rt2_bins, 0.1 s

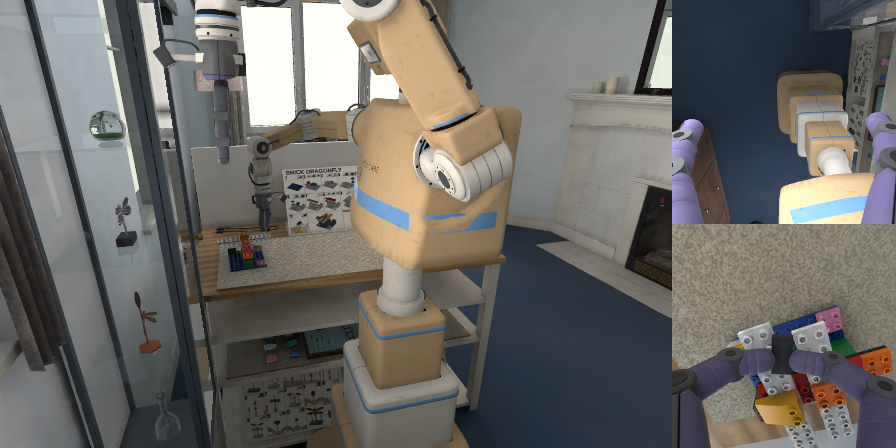R 316 -531 123, 0 1 -100, 30 95 1, 10, tips 0 -15 130, 0 12 131. L 397 182 546, 4 0 -100, 0 -100 0, 126, tips 0 75 146, 0 -74 147. Base. Camera 370 802 641, -22 -91 -35, -97 24 -1

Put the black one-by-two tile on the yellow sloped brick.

0 139 126 131 128 127 143 255 128 129 128 128 127 128 128 128 128 128 128 128 0 128 128 128 128 128 128 128 128 128
